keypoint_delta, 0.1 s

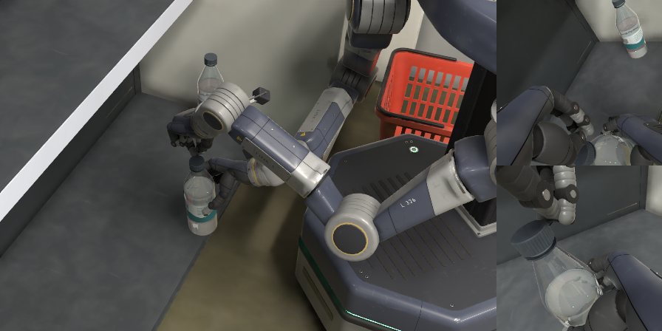R -66 1104 1010, -65 64 -41, -53 1 85, 54, tips 11 12 124, 22 78 125, 5 83 125, -12 83 121, -28 79 109. L -64 978 1019, 0 100 1, 58 1 -81, 0, tips 18 -51 118, 27 -52 124, 8 -51 122, -10 -43 56, -22 -41 51. Camera 1224, 3 70 71, 100 -4 0

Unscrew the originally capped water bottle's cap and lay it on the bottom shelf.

R499499502493499512509500487t510541489i499482496m499489498r501494499l500500500 L500498499501500499501500499t501487492i493513494m497509495r500501500l501501500
